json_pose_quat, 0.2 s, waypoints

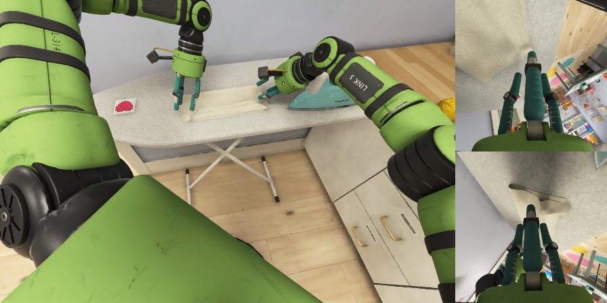R 582 220 936, 12 65 -75, -13 -74 -66, 38. L 385 393 935, -47 -2 -88, -42 -88 24, 43. Camera 108 39 1331, 45 31 -84, 56 -83 0
{"right": {"position": [0.582, 0.220, 0.936], "rotation": [0.349, -0.933, 0.084, -0.033], "gripper": 0.038}, "left": {"position": [0.385, 0.393, 0.935], "rotation": [0.069, 0.940, -0.238, -0.233], "gripper": 0.043}}

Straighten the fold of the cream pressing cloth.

{"right": {"position": [0.578, 0.224, 0.964]}, "left": {"position": [0.388, 0.390, 0.963], "rotation": [0.068, 0.940, -0.238, -0.233]}}
